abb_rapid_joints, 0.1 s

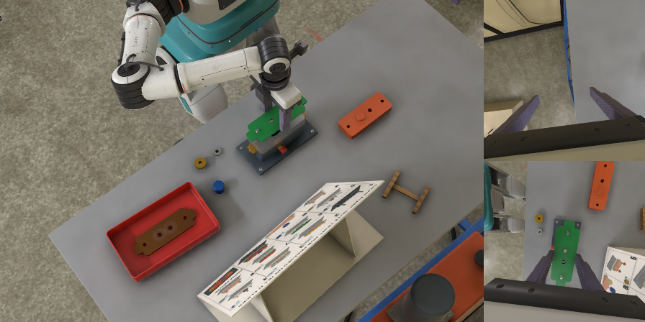R joints 118 40 -98 101 -67 96 -27, 436 -177 1048, 0 0 -100, 100 -5 0, 55. L joints -35 134 26 72 129 -86 4, 493 453 1059, 0 0 -100, 0 -100 0, 128. Torso joints 329. Base. Camera 1082 -727 2562, -36 24 -90, 65 76 -6
T_ROB_R: MoveAbsJ [117.9,40.2,-98.1,100.7,-67.4,95.9,-26.8], vmax, fine, tool0;
T_ROB_R: g_MoveTo 54.9;
T_ROB_L: MoveAbsJ [-35.0,134.3,25.8,71.8,128.8,-85.9,3.8], vmax, fine, tool0;
T_ROB_L: g_MoveTo 128.0;
Set_torso [329.4];
Set_base [0.0,0.0,0.0];

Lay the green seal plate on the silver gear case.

T_ROB_R: MoveAbsJ [117.6,40.3,-98.2,101.0,-67.7,95.6,-26.7], vmax, fine, tool0;
T_ROB_R: g_MoveTo 44.9;
